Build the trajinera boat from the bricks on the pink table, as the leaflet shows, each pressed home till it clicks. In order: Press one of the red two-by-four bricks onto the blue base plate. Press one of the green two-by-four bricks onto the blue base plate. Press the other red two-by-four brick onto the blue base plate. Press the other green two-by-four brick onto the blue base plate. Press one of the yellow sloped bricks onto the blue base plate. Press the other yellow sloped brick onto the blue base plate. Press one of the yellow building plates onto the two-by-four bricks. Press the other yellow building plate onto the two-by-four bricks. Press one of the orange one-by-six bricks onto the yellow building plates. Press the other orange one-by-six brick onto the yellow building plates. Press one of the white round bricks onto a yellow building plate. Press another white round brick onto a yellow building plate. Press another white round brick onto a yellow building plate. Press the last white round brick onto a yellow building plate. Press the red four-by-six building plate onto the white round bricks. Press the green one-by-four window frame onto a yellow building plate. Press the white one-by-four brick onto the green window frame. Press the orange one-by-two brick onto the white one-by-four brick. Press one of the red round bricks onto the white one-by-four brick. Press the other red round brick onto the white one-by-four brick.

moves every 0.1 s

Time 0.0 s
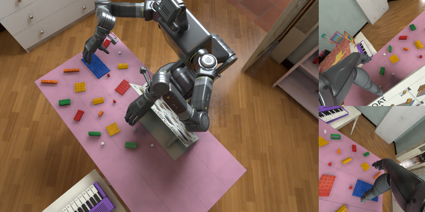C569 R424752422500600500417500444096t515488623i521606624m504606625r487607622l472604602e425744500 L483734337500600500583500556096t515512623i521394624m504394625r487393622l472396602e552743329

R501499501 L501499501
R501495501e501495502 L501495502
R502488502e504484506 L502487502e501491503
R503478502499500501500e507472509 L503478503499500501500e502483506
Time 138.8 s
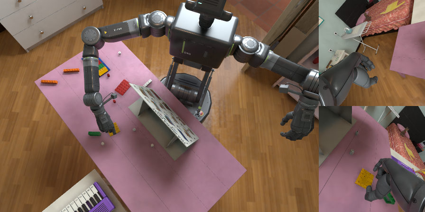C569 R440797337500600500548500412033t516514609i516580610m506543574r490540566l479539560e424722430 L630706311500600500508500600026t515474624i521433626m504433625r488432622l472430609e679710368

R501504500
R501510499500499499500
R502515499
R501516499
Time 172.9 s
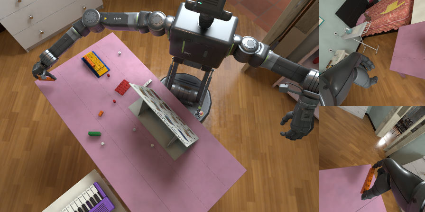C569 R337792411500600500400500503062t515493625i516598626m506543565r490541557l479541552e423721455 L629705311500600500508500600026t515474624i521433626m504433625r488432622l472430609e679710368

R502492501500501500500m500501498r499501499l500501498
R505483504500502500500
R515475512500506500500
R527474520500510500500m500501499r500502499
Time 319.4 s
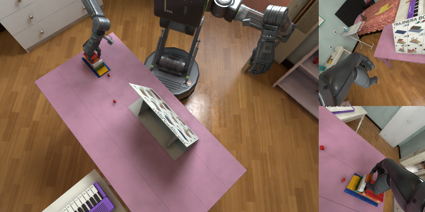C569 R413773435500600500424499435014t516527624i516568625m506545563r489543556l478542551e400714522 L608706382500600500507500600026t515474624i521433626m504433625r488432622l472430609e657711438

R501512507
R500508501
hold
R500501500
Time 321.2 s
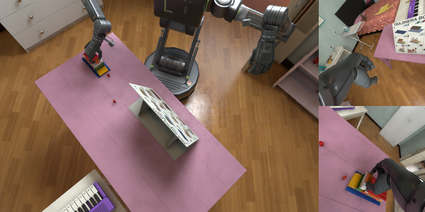C569 R414778435500600500424500435014t516527624i516568625m506545563r489543556l478542551e400715522 L608706382500600500507500600026t515474624i521433626m504433625r488432622l472430609e657711438

R500501501
hold
hold
R500500500
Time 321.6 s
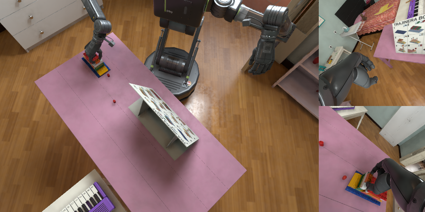C569 R414779435500600500424500435014t516527624i516568625m506545563r489543556l478542551e400715522 L608706382500600500507500600026t515474624i521433626m504433625r488432622l472430609e657711438

hold
R500499501
R499498502
hold
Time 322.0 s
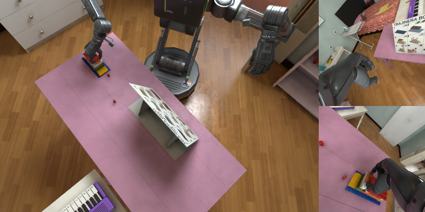C569 R414778436500600500424500435014t516527624i516568625m506545563r489543556l478542551e400715523 L608706382500600500507500600026t515474624i521433626m504433625r488432622l472430609e657711438

R499499501
R500501500
hold
R500501500
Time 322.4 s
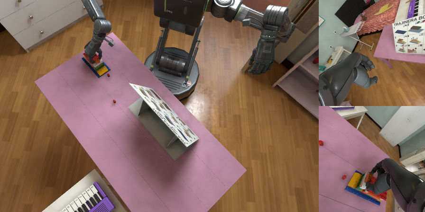C569 R413779436500600500424500435014t516527624i516568625m506545563r489543556l478542551e400715523 L608706382500600500507500600026t515474624i521433626m504433625r488432622l472430609e657711438

hold
hold
R500500500
hold
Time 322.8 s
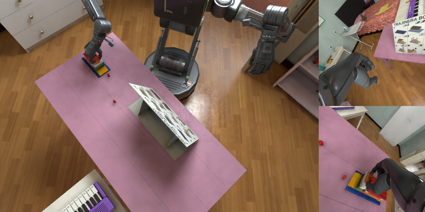C569 R414779436500600500424500435014t516527624i516568625m506545563r489543556l478542551e400715523 L608706382500600500507500600026t515474624i521433626m504433625r488432622l472430609e657711438

R500501500
R500503500
R500505500
R500506501
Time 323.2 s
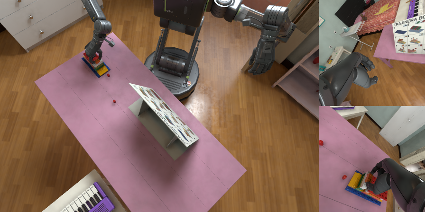C569 R414780436500600500424500435014t516527624i516568625m506545563r489543556l478542551e400715522 L608706382500600500507500600026t515474624i521433626m504433625r488432622l472430609e657711438

R499506501
R499505501
R499505500501500499500
hold
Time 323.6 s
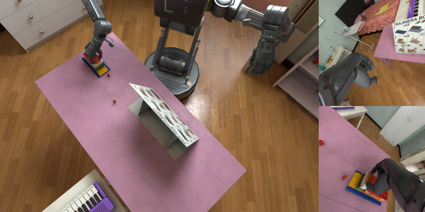C569 R414780436500600500424500435014t516527624i516568625m506545563r489543556l478542551e400715522 L608706382499600500507500600026t515474624i521433626m504433625r488432622l472430609e657711438

R500504500t504520494
R500502501
R500502501500500501500
hold
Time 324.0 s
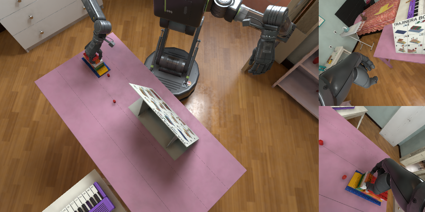C569 R413780436499600500424499435014t516527624i516568625m506545563r489543556l478542551e400715523 L608706382500600500507500600026t515474624i521433626m504433625r488432622l472430609e657711438

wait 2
R500501500t501510498i500490498
R500500500t500499500i500499500
R500499500i500501500
Rt501499500i501501500
Rt500498500i500502500
Rt500498500i500502500
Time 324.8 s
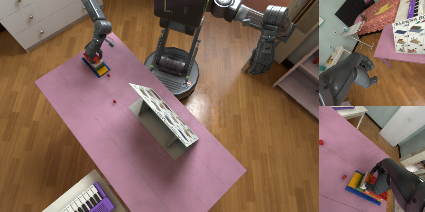C569 R414780436499600500424500435018t516525624i516570625m506545563r489543556l478542551e400715522 L608706382500600500507500600026t515474624i521433626m504433625r488432622l472430609e657711438

Rt500490500i500508500m500499504r500500503l500499503
Rt499491500i499507500m500498507r500499504
Rm500498507r500498507l501498506
Rm500500506l500499503
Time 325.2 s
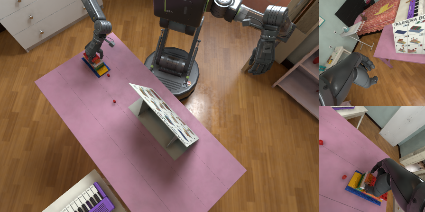C569 R414780436499600500424500435029t515516624i515578625m506543569r490541560l478540554e400715522 L608706382500600500507500600026t515474624i521433626m504433625r488432622l472430609e657711438

R500496500i500501500m500501504r500500504l500500503
R500488500500500499500m500501503r500500502l500500502
R507486493500498499500r500500502
R521491481500493500500e499494476
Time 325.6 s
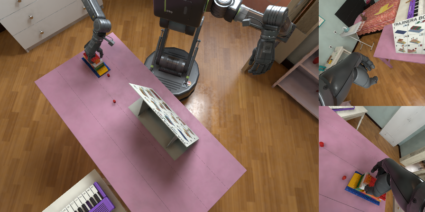C569 R414776435500600500424500435031t515515624i515578625m506544574r490541564l478540558e400715522 L608705382500600500507500600026t515474624i521433626m504433625r488432622l472430609e657711438

R531505472500490500500r500500502l501500501
R532520472500490500500
R524531480500493500500
R514533489500496499500l500499501
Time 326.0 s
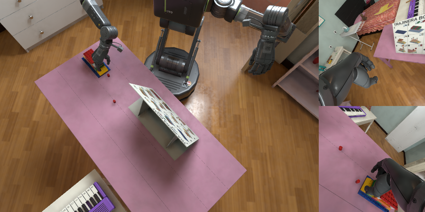C569 R426783425500600501433500426031t515515624i515578625m506544574r490541566l479540559e400715508 L608706382500600500507500600026t515474624i521433626m504433625r488432622l472430609e657711437

R505527497
R501519500
R500511501
R500506500l501500500
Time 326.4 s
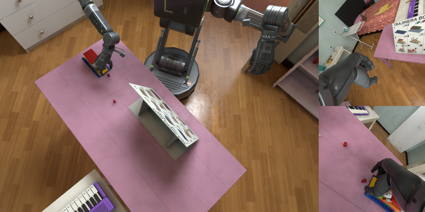C569 R427791424501600501434501425031t515515624i515578625m506544574r490541566l478539560e400718505 L608706382500600500507500600026t515474624i521433626m504433625r488432622l472430609e657711437

hold
hold
hold
R499505502t500503500i500498500
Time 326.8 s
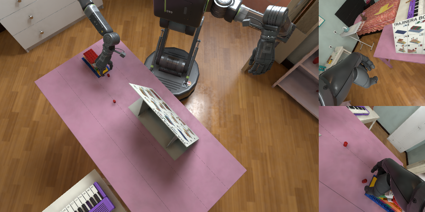C569 R427792424501600500434501425031t515515624i515578625m506544574r490541566l479539560e400719504 L608706382500600500507500600026t515474624i521433626m504433625r488432622l472430609e657711437

R499511502500499501500t500505500i500496500
R499517502i500496500
R500518501t500504500i500496500e501504495
R500516501t500504500i500496500e501503495
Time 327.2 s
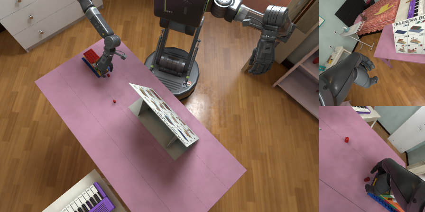C569 R427799424500600501435500424023t515520624i515574625m506544574r490541566l479539560e401721503 L608706382500600500507500600026t515474624i521433626m504433625r488432622l472430609e657711438

R499512501i500496500e501503496
R500508501r500500499
Rt501511498i501489498m500500498r500500497l500500498
R500500500t500501500i500499500m500500501r500499500l500500499
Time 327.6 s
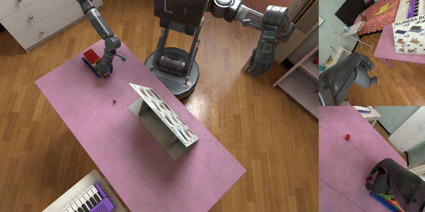C569 R427802424500600500435500424012t516527623i516566624m506544573r490541565l479539559e401722502 L608706382500600500507500600026t515474624i521433626m504433625r488432622l472430609e657711437

Rt500508499i500492499m500500499r500500499l500500499
Rt499495501i499505501m500500501r500500501l500500501
hold
hold
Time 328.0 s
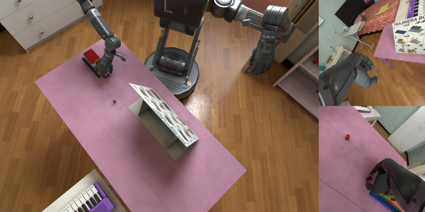C569 R427802424500600500435500424017t515524624i515569625m507544574r490540566l478539559e401722502 L608706382500600500507500600026t515474624i521433626m504433625r488432622l472430609e657711437

Rt500504500i500497500
Ri500496500
Rt500505500i500496500
Rt500504500i500496500
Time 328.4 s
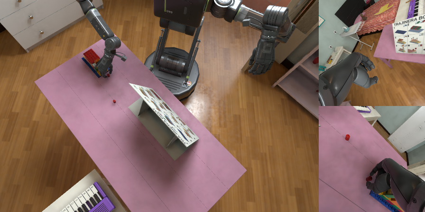C569 R427802424500600501435500424010t515529624i515566625m507544574r490540566l478539559e401722502 L608706382500600500507500600026t515474624i521433626m504433625r488432622l472430609e657711437

Rt500503500i500496500
Rt500503500i500496500
Rt500503500i500496500
Rt500503500i500496500
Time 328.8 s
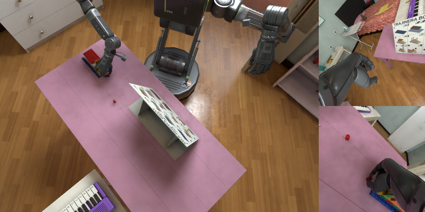C569 R427802424500600500435500424005t515532624i515561625m507544574r490540566l478539559e401722502 L608706382500600500507500600026t515474624i521433626m504433625r488432622l472430609e657711437

Rt500504500i501495500
Rt500502499i500497499
Rt500506498i501494498m500500497r500500497l501501498
hold
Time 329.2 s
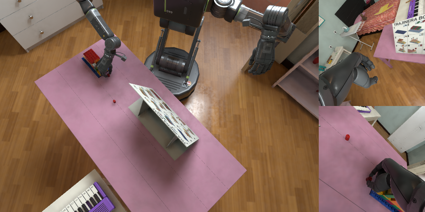C569 R427802424500600500435500424004t515533624i516560625m507544572r490540564l479540558e401722502 L608706382500600500507500600026t515474624i521433626m504433625r488432622l472430609e657711437

R500497501t501508498i501494498m500500497r500500497l501500497
R500491501m500500497r500500497l500500498
R500482500m500500497l500500498
R500472500i501493498m500500497r500500497l500500498
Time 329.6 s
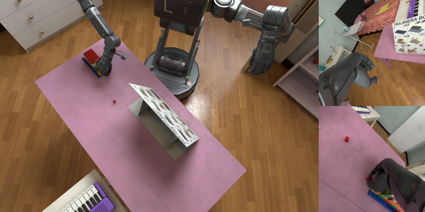C569 R427797424500600500435500424003t515533624i516560625m507544569r490540561l479540555e401721503 L608706382500600500507500600026t515474624i521433626m504433625r488432622l472430609e657711437

R500473500
R500485501m500500497r500501498l500501498
hold
hold
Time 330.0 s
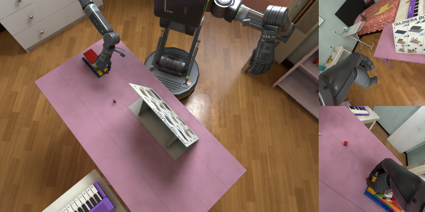C569 R427792424500600500435500424003t515533624i516560625m507544566r490541559l478541553e400718505 L608706382500600500507500600026t515474624i521433626m504433625r488432622l472430609e657711437

R499491500
R499481499499499500500
R498466496499495500500
R496456493500490500500e498484513
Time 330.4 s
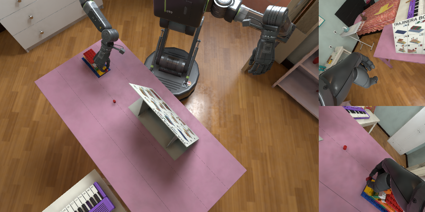C569 R427783423500600500438499422003t515533624i516560625m507544565r490541559l478541553e400716507 L608706382500600500507500600026t515474624i521433626m504433625r488432622l472430609e657711437

R494455489500482500500e499483514
R491462486501475500500
R490474487500470499500
R489484490500470499500
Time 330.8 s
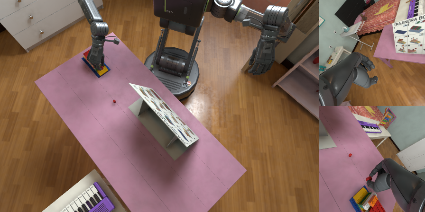C569 R423770418500600501468501405003t515533624i516560625m507544565r490541559l478541553e399711513 L608706382500600500507500600026t515474624i521433626m504433625r488432622l472430609e657711438

R489492495499469500500
R488496499499470500500
R487498504499470500500
R487499508500470500500
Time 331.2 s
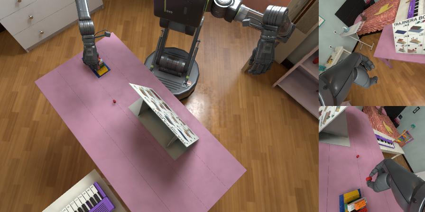C569 R419768418500600500509500400003t515533624i516560625m507544565r490541559l478541553e399712517 L608706382500600500507500600026t515474624i521433626m504433625r488432622l472430609e657711438

R486499513500469500500
R485500517500469500500
R483499520500470500500
R483500522500472500500
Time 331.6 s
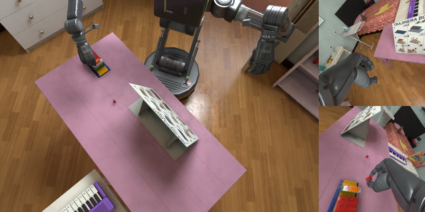C569 R412768425500600500548500412003t515533624i516560625m507544565r490541559l478541553e399713521 L608706382500600500507500600026t515474624i521433626m504433625r488432622l472430609e657711438

R485501521499476499500
R488504518500481499500
R493507511500489500500
R497510505
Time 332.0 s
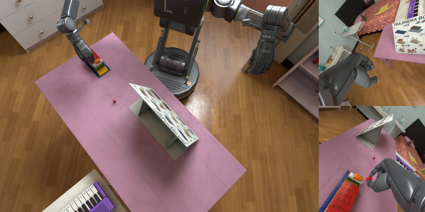C569 R408770431501600500566499425003t515533624i516560625m507544565r490541559l478541553e400714522 L608706382500600500507500600026t515474624i521433626m504433625r488432622l472430609e657711438

R500508501
R500504500
hold
hold
hold
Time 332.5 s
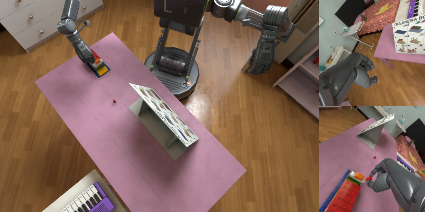C569 R408772431501600500566500425003t515533624i516560625m507544565r490541559l478541553e400715522 L608706382500600500507500600026t515474624i521433626m504433625r488432622l472430609e657711437

R502502500
R503505500
R503508501
R502510501e500499500
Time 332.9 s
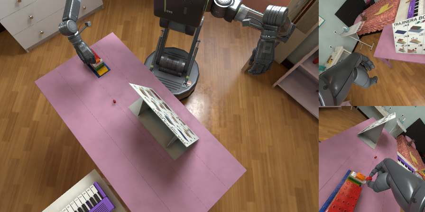C569 R409775431501600500566500425003t515533624i516560625m507544565r490541559l478541553e400715522 L608706382500600500507500600026t515474624i521433626m504433625r488432622l472430609e657711437

R501510501e500499500
R501508501e500500500
R501506501
R501503501
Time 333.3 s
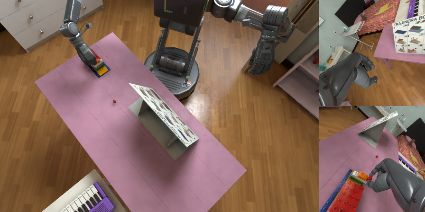C569 R409778431501600500566500425003t515533624i516560625m507544565r490541559l478541553e400715522 L608706382500600500507500600026t515474624i521433626m504433625r488432622l472430609e657711437

R501502501
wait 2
R500501501t502508498i501492498r500501499
R500502501t502510497i501490497m500501499l500501499
R500503501m500501498r500501498l500501498
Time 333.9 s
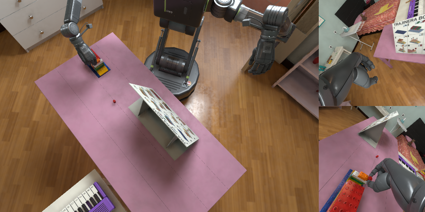C569 R409779431500600500566499425003t515534624i516560625m507545565r490542558l478541552e400715522 L608706382500600500507500600026t515474624i521433626m504433625r488432622l472430609e657711437

R500504501r500501498
hold
hold
R500502501
R500500501t502508498i502491497m500500499
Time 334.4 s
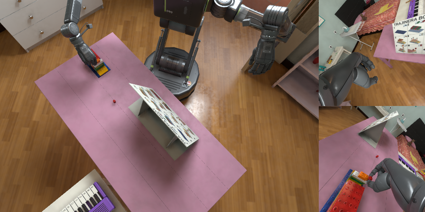C569 R409779431500600500566499425003t515534624i516560625m507545564r490543556l478542551e400715522 L608706382500600500507500600026t515474624i521433626m504433625r488432622l472430609e657711437

Rt502507499i501492498
hold
Rm500500501
Rt501507498i501493498
Rt501506498r500500501l501500501
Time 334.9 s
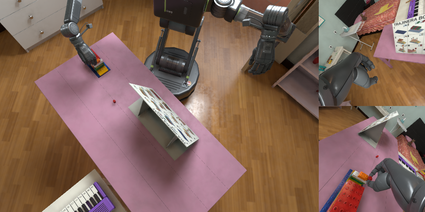C569 R409779431500600500566500425003t515534624i515560626m507545564r490543556l478542551e400715522 L608706382500600500507500600026t515474624i521433626m504433625r488432622l472430609e657711437

hold
Rm500500501
Rt502509498i502490497
R499499501t502509497m499500500r500500499l500500499
Ri502489496m500500499
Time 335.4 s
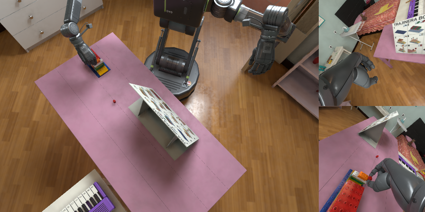C569 R409778431500600500566500425003t516534624i516560626m506545564r490542557l478542552e400715522 L608706382500600500507500600026t515474624i521433626m504433625r488432622l472430609e657711437

R499500501
hold
R499501499
hold
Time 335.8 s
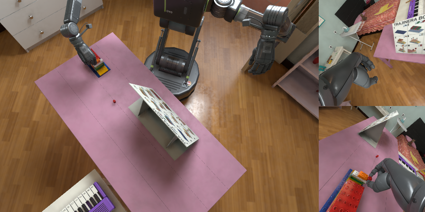C569 R409779431501600500566500425004t516533624i516559625m507545563r490542556l478542551e400715522 L608706382500600500507500600026t515474624i521433626m504433625r488432622l472430609e657711437

R500500499
R502500500i501491497m500500499r499501499
hold
R502500501
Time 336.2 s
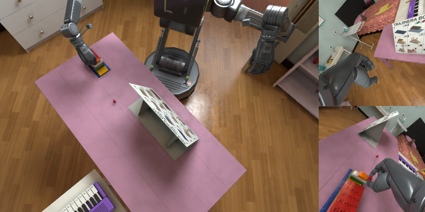C569 R409779431500600500566500425004t516533624i516559625m507545563r490543556l478542551e400715522 L608706382500600500507500600026t515474624i521433626m504433625r488432622l472430609e657711437

R501500502
R501500503
R499500503
R498499502
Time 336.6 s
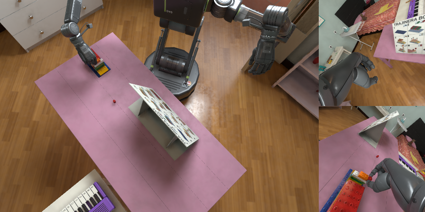C569 R409779432500600500566500425004t516533624i516559625m507545563r489543556l478542551e400715523 L608706382500600500507500600026t515474624i521433626m504433625r488432622l472430609e657711437

R497499500
R498500499
R499500497t500511497
R500500498
